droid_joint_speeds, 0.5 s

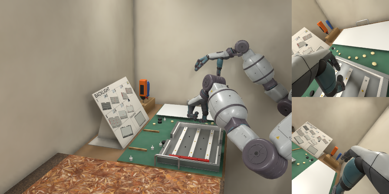R joints 18 31 29 124 46 -82 -6, 585 -482 274, 37 3 -93, 92 8 38, 119, tips 21 -14 152, 30 130 154, 6 130 155. L joints 46 13 -52 107 24 -86 26, 592 -132 78, -4 5 -100, -83 56 6, 7, tips 24 -39 133, 26 -78 136, 8 -54 93. Torso joints 554. Base. Camera 444 1195 599, 30 -91 -28, -95 -31 -1

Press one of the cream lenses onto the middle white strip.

[0.00, 0.00, -0.01, 0.01, -0.01, 0.00, 0.01, 0.00, 0.000, 0.000, 0.000, 0.000, 0.000, 0.000, 0.000, 0.000, 0.000, -0.04, -0.40, -0.17, -0.31, -0.58, -0.07, 0.60, 0.94, 0.000, 0.000, 0.000, 0.000, 0.000, 0.000, 0.000, 0.000, 0.000, 0.000, 0.000, 0.000, 0.000]
